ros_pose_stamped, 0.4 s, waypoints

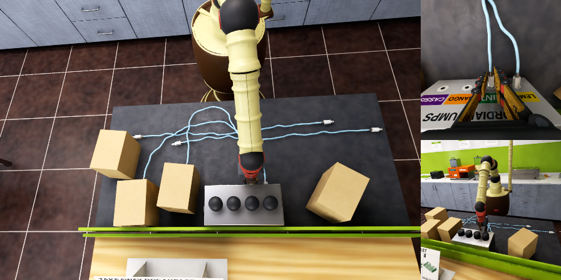R 717 -91 61, 4 -1 -100, 22 98 0, 17. Base. Camera 940 -188 1148, -38 -2 -93, 22 97 -11
pose: {position: {x: 0.7172, y: -0.0911, z: 0.0607}, orientation: {x: 0.108, y: 0.994, z: -0.001, w: 0.021}}
gripper: {position: 0.0172}
base: {forward: 0.0000, left: 0.0000, turn_left: 0.000}

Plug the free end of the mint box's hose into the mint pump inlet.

pose: {position: {x: 0.7307, y: -0.0947, z: 0.0633}, orientation: {x: 0.110, y: 0.994, z: -0.001, w: 0.026}}
gripper: {position: 0.0004}
